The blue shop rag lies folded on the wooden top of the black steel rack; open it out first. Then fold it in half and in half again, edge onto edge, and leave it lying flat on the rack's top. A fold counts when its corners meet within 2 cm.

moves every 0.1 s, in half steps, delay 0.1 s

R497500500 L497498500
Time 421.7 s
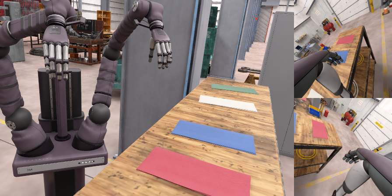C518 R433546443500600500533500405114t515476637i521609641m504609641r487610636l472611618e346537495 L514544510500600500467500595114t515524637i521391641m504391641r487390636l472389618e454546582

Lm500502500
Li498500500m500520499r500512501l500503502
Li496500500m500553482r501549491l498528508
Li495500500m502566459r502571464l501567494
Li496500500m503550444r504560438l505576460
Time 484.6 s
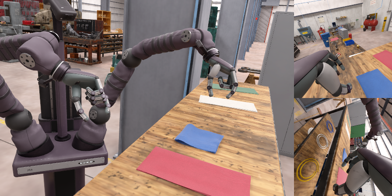C518 R466571416549575456573492568037t515505640i515578641m506535580r491532570l478532563e345548466 L573560455488590459411509544026t515488640i515428641m507465580r491468570l478468563e485545539

hold
hold
hold
hold
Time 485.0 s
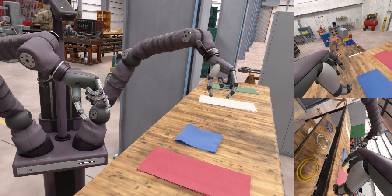C518 R466571416549575456573492568037t515505640i515578641m506535580r491532570l478532563e345548466 L573560455488590459411509544026t515488640i515428641m507465580r491468570l478468563e485545539

hold
hold
hold
hold
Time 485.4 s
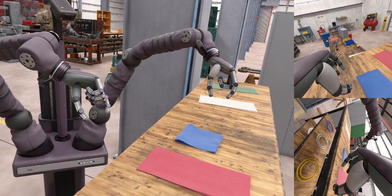C518 R466571416549575456573492568037t515505640i515578641m506535580r491532570l478532563e345548466 L573560455488590459411509544026t515488640i515428641m507465580r491468570l478468563e485545539

done
